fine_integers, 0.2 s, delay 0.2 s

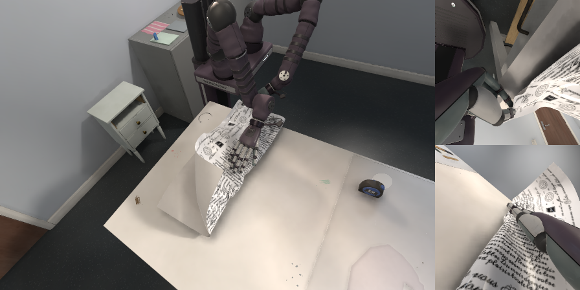R 425 -557 922, 1 -31 -95, 3 -95 31, 32, tips 61 118 83, 27 159 110, 4 171 116, -18 161 111, -41 137 96. L 251 -291 936, -56 -82 12, 22 0 98, 0, tips 12 -34 140, 16 -42 141, 7 -38 65, -9 -36 58, -23 -35 52. Camera 664 -994 1754, -40 42 -81, 83 54 -13
42540,-55710,92171,28212,486,55,3202,6148,11814,8327,2684,15942,11005,390,17090,11608,-1841,16094,11101,-4130,13661,9563,25063,-29066,93605,14482,-3106,-6380,0,1200,-3366,14025,1622,-4159,14086,686,-3783,6534,-905,-3620,5769,-2328,-3522,5183

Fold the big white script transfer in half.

42815,-54431,91639,28235,501,22,3191,6086,11788,8335,2747,15903,10944,396,17079,11621,-1846,16089,11105,-4149,13631,9614,25049,-29050,93615,14489,-3106,-6375,0,1529,-4439,13742,1741,-3307,13698,680,-3789,6533,-903,-3628,5771,-2330,-3496,5252
